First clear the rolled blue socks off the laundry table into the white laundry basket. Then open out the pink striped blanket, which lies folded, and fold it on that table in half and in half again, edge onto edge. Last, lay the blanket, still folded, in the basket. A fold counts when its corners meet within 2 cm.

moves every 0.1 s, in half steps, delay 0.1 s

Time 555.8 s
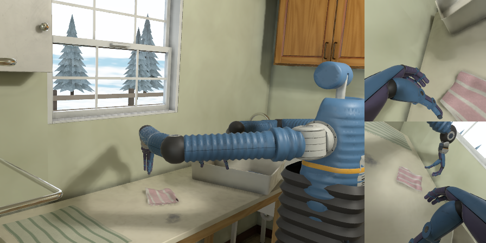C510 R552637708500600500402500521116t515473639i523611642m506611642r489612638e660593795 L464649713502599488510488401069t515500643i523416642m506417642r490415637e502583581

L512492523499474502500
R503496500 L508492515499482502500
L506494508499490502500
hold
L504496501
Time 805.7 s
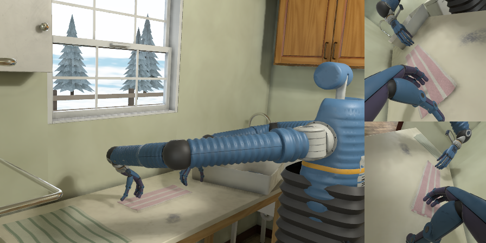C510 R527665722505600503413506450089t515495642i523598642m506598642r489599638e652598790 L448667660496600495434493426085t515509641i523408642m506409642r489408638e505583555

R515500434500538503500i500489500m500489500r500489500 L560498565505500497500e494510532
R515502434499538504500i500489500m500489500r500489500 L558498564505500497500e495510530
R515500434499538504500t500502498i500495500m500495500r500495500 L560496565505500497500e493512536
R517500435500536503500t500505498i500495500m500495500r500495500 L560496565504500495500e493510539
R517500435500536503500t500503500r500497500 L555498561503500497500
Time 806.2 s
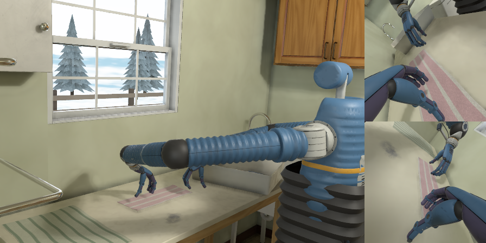C510 R530666705503600501402503483069t515498643i523581642m506582642r489583638e648601787 L463668677499600499433498425085t515509641i523408642m506409642r489408638e504584561

R515500434500538503500t500501500i500499500m500499500 L548502555504500498500
R517500435500538503500t500505501i500497500m500498500 L540508543
R514500438500534503500t500501500i500499500m500499500 L532514533
R513500445500530503500t500503501i500498500 L527518526
R510500461502522501500t500500499i500501500 L517512514
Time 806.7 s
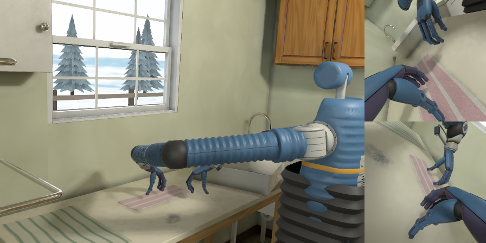C510 R533667688501600500401501516060t515504643i523578642m506579642r489580638e639609778 L474670691501600501433501425085t515509641i523408642m506409642r489408638e503586567

R508498475502512501500t500501500 L507502504
R506496487500506500500e488500490
R504496495500502500500t500499500
hold
R504498501
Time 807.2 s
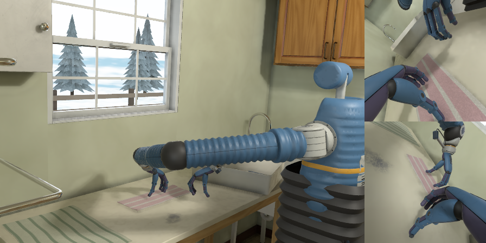C510 R534667682500600500404500528060t515505643i523579642m506579642r489580638e635612774 L476672692501600501433501425085t515509641i523408642m506409642r489408638e503587569

hold
L502500501
L504510501
L504518501
R503498500 L503518500e500510513
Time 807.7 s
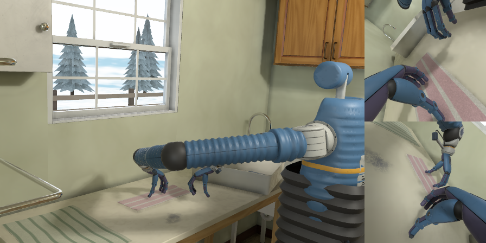C510 R535667682500600500404500528060t515504643i523579642m506579642r489580638e635612774 L476674693501600501433501425085t515509641i523408642m506409642r489408638e503588569

L503510500
L503502500500500500500
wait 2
Lt500495501i500503500m500503500r501503500
Lt500492502i500507500m500507500r501507500
Lt500489502i500510500m500510500r500510500
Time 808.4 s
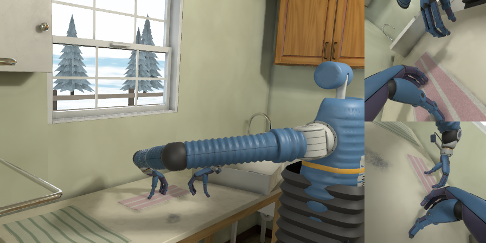C510 R535667682500600500404500528060t515504643i523579642m506579642r489580638e635612774 L476676693501600501433501425085t515509641i523408642m506409642r489408637e503588570

L504502501t500488502i500512500m500512500r500511500
L504502501499500502500t500488502i500512500m500512500r500511500
Lt500488502i500512500m500511500r500511500
Lt500502500i500512500m500511500r500511500
L506504500500500500500i500506500m500505500r500505500
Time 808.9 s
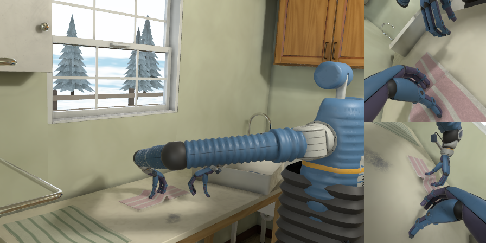C510 R535667682500600500404500528060t515504643i523579642m506579642r489580638e635612774 L476676693500600500434500425057t515497643i523424642m506426642r490425638e503588570

Li500506500m500504500r500504500
L504502498499500502500t500488502i499505498m500501499r500504500
Lt501475503i498510497m500504498
L503502500t501465502i498514495m500506497
L504502501497500500500t502467502i499512497m500507498r500503500
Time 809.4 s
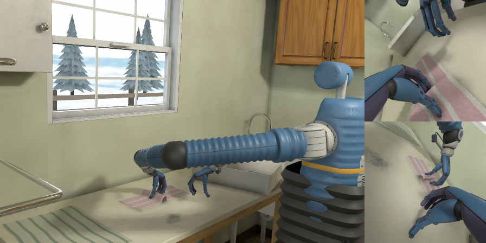C510 R535667682500600500404500527060t515504643i523579642m506579642r489580638e635612774 L476676693499600499434498425046t514495644i523435641m506433641r490434638e503588570

Lt502472500i499511498m500509499r500506500
Lt502484500i500508500m500509500r500509500
Lt501495499i500504501m500507501r500510500
Lt501499499i501502501m500505501r500509500
L506506500500500500500t500501500i501501502m500504501r500507500
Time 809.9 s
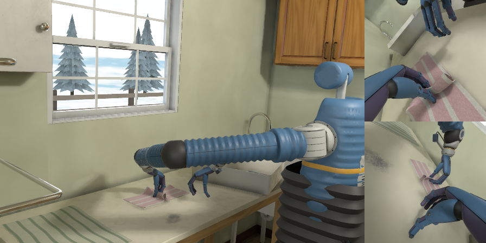C510 R535667682500600500404500528060t515504643i523579642m506579642r489580638e635612774 L476675693498600498434497425008t515470645i522449639m506444640r490443638e503587571

Lt500501500m500504501r500506500
Lt500501500m500504500r500505500
Lt500502500
Li500501501m500503500r500503499
hold
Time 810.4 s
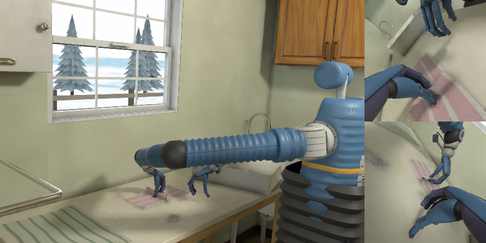C510 R535667682500600500404500528060t515504643i523579642m506579642r489580638e635612774 L476675693498600498434497425009t515473645i523450642m506449642r490453638e503587571

Lt500493500i499504499m500504500
L501502498t501480498i498510495m500507497r500502500
L501500498t502466495i497516492m499510495
Lt503464494i497517492m499511495r500503500
L506498500t502465494i496518492m499510496r500504499
Lt502465494
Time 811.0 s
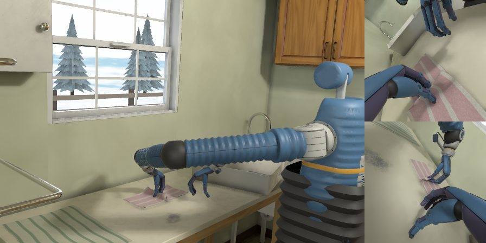C510 R534667682500600500404500527060t515504643i523579642m506579642r489580638e635612774 L476675693498600498434497425003t515470644i523452641m506453641r489453638e503587571

L503498500r500504499
Li498519491
Lt503465494
hold
hold
hold
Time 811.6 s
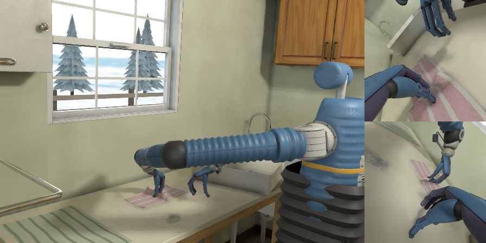C510 R535667682500600500404500528060t515504643i523579642m506579642r489580638e635612774 L476675693498600498434497425002t514469644i518451642m505454641r489456638e503587571

L504496501
hold
L503494500
hold
L503492500
L503488500
L503482500
L503478500
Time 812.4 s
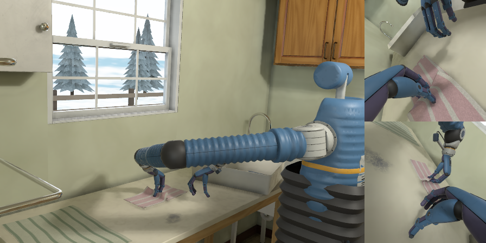C510 R534667682500600500404500528060t515504643i523579642m506579642r489580638e635612774 L476674693498600498434497425002t514469644i518451642m505454641r489456638e503587570

L503474500
L503468500e498486506
L503464500e498488506
L503464500e498488506
L503476500m500509496e500500503
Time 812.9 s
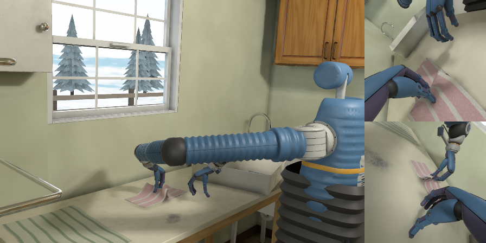C510 R534667682500600500404500528060t515504643i523579642m506579642r489580638e635612774 L476668693498600498434497425002t514469644i518451642m505454641r489456638e503583569

Le499504507
hold
hold
hold
hold
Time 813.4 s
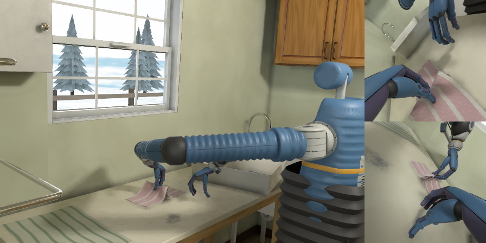C510 R534667682500600500404500528060t515504643i523579642m506579642r489580638e635612774 L476666693499600498434497425002t514469644i518451642m505454641r489456638e503583569

R518496516500498500500 L507476504
R532496533500496500500 L510456506
R543496545500496500500e547494538 L512444510503500500500
R546498548500494500500e551492539 L512446510
R546498548500494500500e554492539 L512446510501500498500
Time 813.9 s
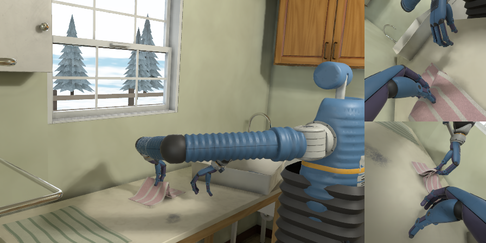C510 R540667688500600500403500525060t515504643i523579642m506579642r489580638e641611779 L477659694499600499434498425002t514469644i518451642m505454641r489456638e503580568

R544498546500494500500e554494536 L514446512501500498500
R538496541500496500500e548494531 L517450514503500497500
R531496532e536496523 L518450519
R518496519500498500500 L521450521
L523452522
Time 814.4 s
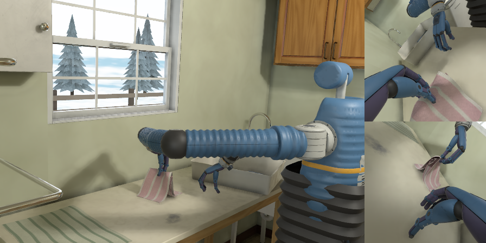C510 R550667699500600500402500521060t515504643i523579642m506579642r489580638e655609788 L481646698500600500434500425002t514469644i518451642m505454641r489456638e503576569

L524454524e497480521
L526456525
L527456526
L527458526
L526456528
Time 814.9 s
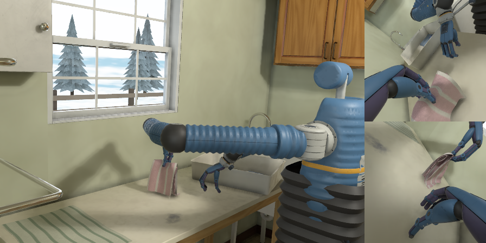C510 R550667700500600500402500521060t515504643i523579642m506579642r489580638e656609789 L486635704500600500434500425002t514469644i518451642m505454641r489456638e502571572

L526458525
L524460524
L523464520
L515476513e500490516
hold
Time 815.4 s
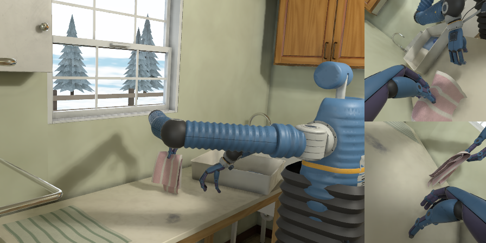C510 R550667700500600500402500521060t515504643i523579642m506579642r489580638e656609789 L492625711500600500434500425002t514469644i518451642m505454641r489456638e502568577

hold
hold
hold
hold
hold
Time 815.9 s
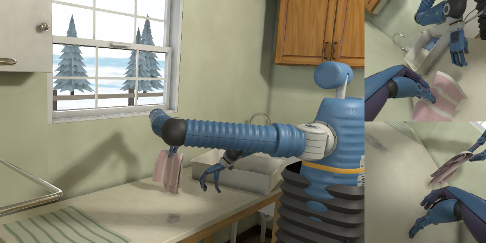C510 R550667700500600500402500521060t515504643i523579642m506579642r489580638e656609789 L493625711500600500434501425002t514469644i518451642m505454641r489456638e502566577

hold
hold
hold
hold
hold
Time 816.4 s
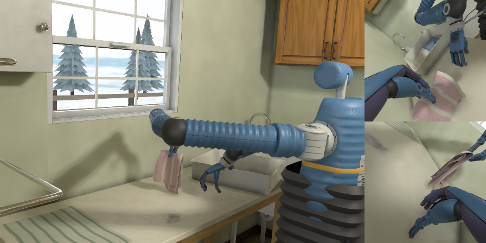C510 R550667700500600500402500521060t515504643i523579642m506579642r489580638e656609789 L493625711500600500434500425002t514469644i518451642m505454641r489456638e502566577

hold
hold
hold
hold
hold
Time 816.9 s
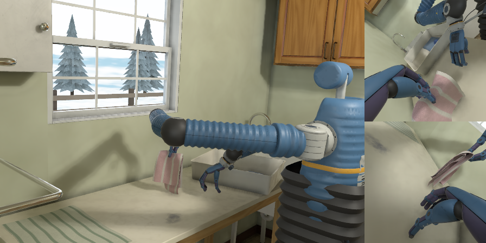C510 R550667700500600500402500521060t515504643i523579642m506579642r489580638e656609789 L493625711500600500434500425002t514469644i518451642m505454641r489456638e502566577

hold
hold
hold
hold
hold
